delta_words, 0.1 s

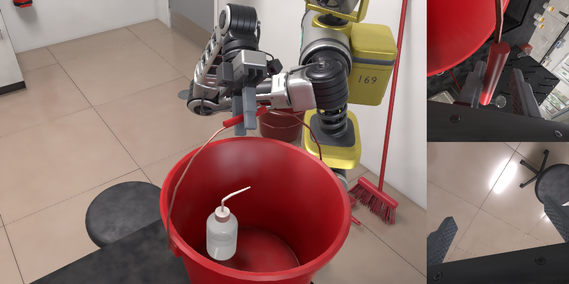R 60 388 1326, 0 100 0, -19 0 -98, 110. L 59 437 569, 5 59 -81, 35 -77 -54, 32. Camera 1725, 0 64 77, 100 -1 0

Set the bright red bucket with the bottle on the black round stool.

R right 0 L right 15 up 1 near 26 tipaway 8 tipleft 6
